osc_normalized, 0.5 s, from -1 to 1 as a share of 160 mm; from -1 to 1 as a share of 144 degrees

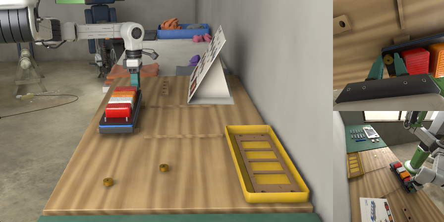R 490 552 74, 1 0 -100, 11 -99 0, 32. Base. Camera 937 -939 533, -20 92 -35, 98 20 -3

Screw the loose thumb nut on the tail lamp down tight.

[-0.001, 0.002, 0.001, 0.000, 0.000, 0.002, 1.00, 0.000, 0.000, 0.000]
